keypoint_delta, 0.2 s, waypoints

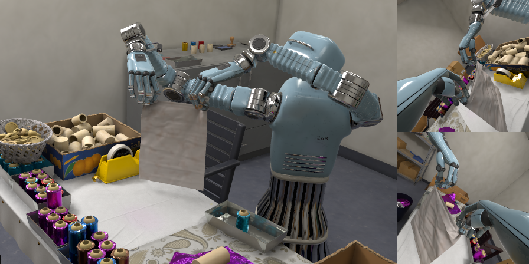R -135 491 1520, 0 100 -2, 31 -2 -95, 0, tips 16 87 122, 28 91 128, 7 94 129, -11 91 123, -28 93 106. L 46 479 1467, -2 100 -1, 96 3 28, 0, tips 15 -81 123, 25 -91 128, 6 -92 128, -11 -91 123, -28 -93 106. Camera 807, 2 36 93, 100 -6 0

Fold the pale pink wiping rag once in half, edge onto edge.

R496534483500500502501500502t503518492i493485493m499488495r500500500l500501500 L496529480501499503501499502t503484494i495514494m500509496r500500500l500499500
